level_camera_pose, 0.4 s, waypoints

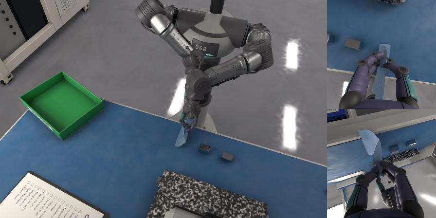R 119 677 553, -1 62 -78, 94 -27 -22, 0, tips 0 -2 96, 8 2 97, -8 1 97. L 97 676 458, -12 92 -37, -97 -4 23, 0, tips 0 4 96, 8 -1 97, -8 0 97. Camera 1622, 2 78 62, 100 -2 0
R530669388499562422594473478000t500500500i500500500m500500500 L524669365488592463403496523000t500500500i500500500m500500500

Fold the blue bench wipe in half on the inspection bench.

R528663389499562422595475479000t500513492i500488493m500489494 L523662365486592463403494522000t500485491i500511494m500513493
